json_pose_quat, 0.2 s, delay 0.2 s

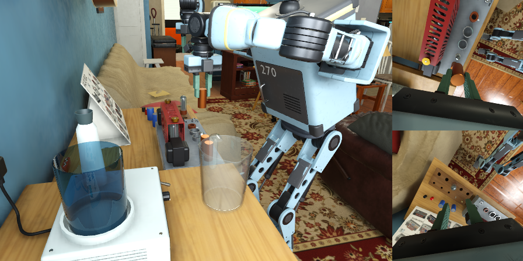R 330 -358 332, 0 0 -100, -57 82 0, 38. L 473 62 254, 0 0 -100, -100 8 0, 28. Base. Camera 869 820 496, -41 -82 -40, -90 44 1
{"right": {"position": [0.330, -0.358, 0.332], "rotation": [0.000, -0.297, 0.955, 0.000], "gripper": 0.038}, "left": {"position": [0.473, 0.062, 0.254], "rotation": [0.001, 0.676, -0.737, 0.001], "gripper": 0.028}, "base": [0.000, 0.000, 0.000]}

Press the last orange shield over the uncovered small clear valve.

{"right": {"position": [0.330, -0.358, 0.333]}, "left": {"position": [0.473, 0.062, 0.238], "gripper": 0.022}}
